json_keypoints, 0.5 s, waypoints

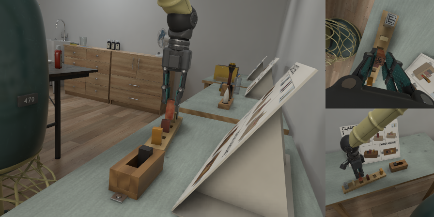R 516 240 116, 0 0 -100, 100 9 0, 25. Camera 697 -461 274, -27 92 -26, 94 31 11
{"arm": {"points": [516.1, 240.5, 235.9, 494.1, 238.1, 115.9, 538.4, 242.1, 115.9]}}

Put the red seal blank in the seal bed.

{"arm": {"points": [538.0, 122.1, 290.9, 513.7, 120.8, 172.1, 549.0, 122.7, 170.1]}}
